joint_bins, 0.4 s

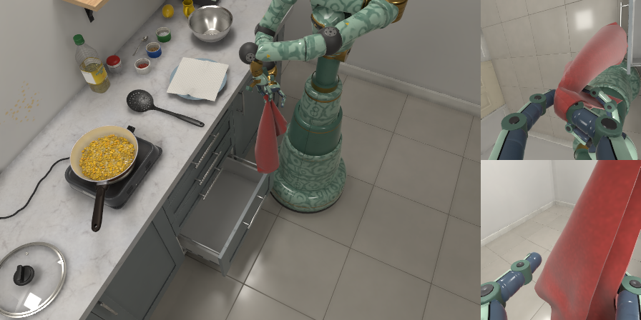R joints -1 25 -18 120 40 -33 75, 399 -67 1112, 77 59 -24, 61 -79 0, 28, tips 0 -19 97, 0 19 97. L joints 88 -22 -86 37 66 -109 132, 437 -86 1184, 10 43 -90, -21 -87 -44, 0, tips 0 0 96, 0 -6 99. Torso joints 583. Camera 1258 266 2193, -47 -27 -84, -45 89 -3

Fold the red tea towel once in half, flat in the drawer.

123 118 130 125 115 130 129 86 128 128 128 128 128 128 124 123 128 115 126 130 131 0 128 128 128 128 128 128 128
